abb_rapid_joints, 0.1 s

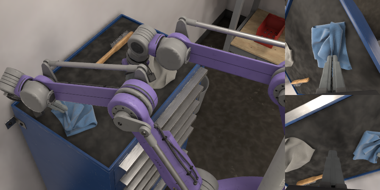R joints -51 25 94 -7 74 35, 399 299 1082, 20 15 -97, -31 95 9, 0. L joints 54 34 108 29 105 -34, 385 536 1005, 16 -49 -85, -25 82 -52, 2. Torso joints 332. Camera -391 416 1974, 63 -13 -77, -18 -98 2
T_ROB_R: MoveAbsJ [-51.3,25.3,93.7,-6.5,73.6,34.7], vmax, fine, tool0;
T_ROB_R: g_MoveTo 0.0;
T_ROB_L: MoveAbsJ [53.5,34.0,108.2,29.2,105.4,-33.5], vmax, fine, tool0;
T_ROB_L: g_MoveTo 1.6;
Set_torso [332.4];

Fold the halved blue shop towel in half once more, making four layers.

T_ROB_L: MoveAbsJ [54.6,36.1,109.0,28.8,105.8,-34.5], vmax, fine, tool0;
T_ROB_L: g_MoveTo 0.0;
